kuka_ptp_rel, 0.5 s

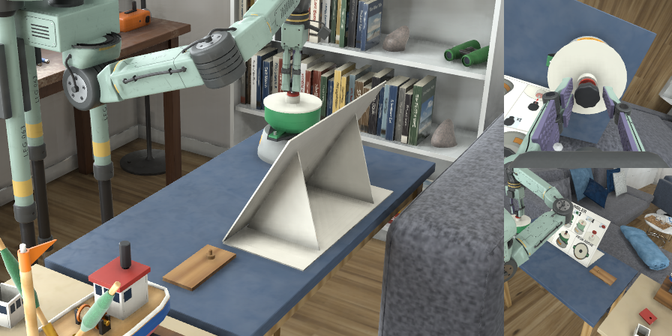R joints 5 107 -72 97 -70 105 79, 557 349 197, 0 0 -100, -32 95 0, 44. Torso joints 568. Base. Camera 1509 -1378 862, -48 77 -42, 85 53 1

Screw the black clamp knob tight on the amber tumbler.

PTP_REL {A1 0.68, A2 0.71, A3 -0.44, A4 0.28, A5 0.58, A6 -0.85, A7 -59.59}
